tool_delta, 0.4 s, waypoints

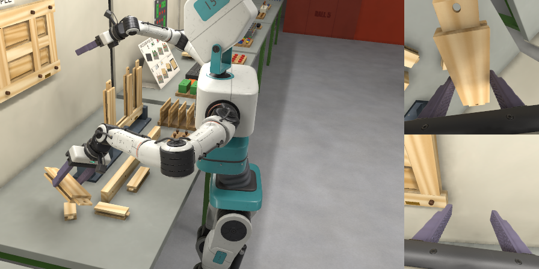R -481 518 1807, -83 50 26, 30 0 95, 82. L -399 789 1173, -59 80 14, -70 -41 -59, 70. Base. Camera 939, 3 45 89, 100 -6 0

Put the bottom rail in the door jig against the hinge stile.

R500500500500500500500 L438481484493495549490 B500500500
